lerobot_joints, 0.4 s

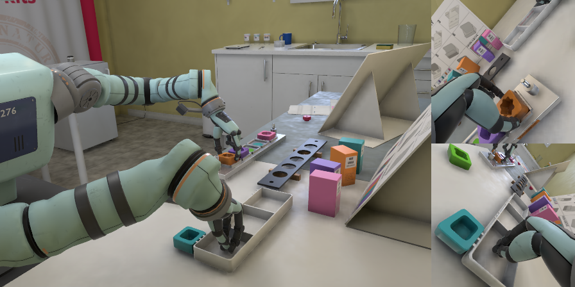R joints 87 11 -41 56 100 -86 -13, 597 114 14, 0 1 -100, 6 100 1, 0, tips 11 41 102, 18 37 104, 4 40 104. L joints -14 72 35 127 93 -78 42, 419 425 38, 0 -3 -100, -100 9 0, 25, tips 12 -14 104, 12 -64 105, 5 -38 52. Torso joints 130. Base. Camera 873 -328 384, -51 79 -33, 85 53 -5
{"right_j1.pos": 86.6, "right_j2.pos": 11.5, "right_j3.pos": -41.1, "right_j4.pos": 55.7, "right_j5.pos": 100.0, "right_j6.pos": -85.9, "right_j7.pos": -12.9, "right_grip.pos": 0, "right_thumb_x.pos": 11.3, "right_thumb_y.pos": 41.4, "right_thumb_z.pos": 102.1, "right_index_x.pos": 17.6, "right_index_y.pos": 37.4, "right_index_z.pos": 103.7, "right_middle_x.pos": 3.7, "right_middle_y.pos": 39.7, "right_middle_z.pos": 103.7, "left_j1.pos": -13.9, "left_j2.pos": 72.4, "left_j3.pos": 35.1, "left_j4.pos": 126.9, "left_j5.pos": 93.4, "left_j6.pos": -78.2, "left_j7.pos": 41.8, "left_grip.pos": 31, "left_thumb_x.pos": 11.7, "left_thumb_y.pos": -13.8, "left_thumb_z.pos": 104.2, "left_index_x.pos": 11.6, "left_index_y.pos": -64.1, "left_index_z.pos": 104.8, "left_middle_x.pos": 5.4, "left_middle_y.pos": -38.1, "left_middle_z.pos": 52.3, "t1.pos": 129.9, "forward.pos": 0.0, "left.pos": 0.0, "turn_left.pos": 0.0}

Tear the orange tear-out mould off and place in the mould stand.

{"right_j1.pos": 86.3, "right_j2.pos": 11.3, "right_j3.pos": -41.2, "right_j4.pos": 55.3, "right_j5.pos": 99.8, "right_j6.pos": -85.7, "right_j7.pos": -13.2, "right_grip.pos": 0, "right_thumb_x.pos": 15.9, "right_thumb_y.pos": 61.9, "right_thumb_z.pos": 90.2, "right_index_x.pos": 15.7, "right_index_y.pos": 23.8, "right_index_z.pos": 95.3, "right_middle_x.pos": 4.2, "right_middle_y.pos": 32.5, "right_middle_z.pos": 100.0, "left_j1.pos": -14.0, "left_j2.pos": 72.8, "left_j3.pos": 35.8, "left_j4.pos": 126.6, "left_j5.pos": 94.4, "left_j6.pos": -78.5, "left_j7.pos": 41.6, "left_grip.pos": 12, "left_thumb_x.pos": 13.7, "left_thumb_y.pos": -36.5, "left_thumb_z.pos": 98.7, "left_index_x.pos": 15.1, "left_index_y.pos": -42.0, "left_index_z.pos": 99.2, "left_middle_x.pos": 5.4, "left_middle_y.pos": -38.1, "left_middle_z.pos": 52.2, "t1.pos": 129.2, "forward.pos": 0.0, "left.pos": -0.2, "turn_left.pos": 0.0}
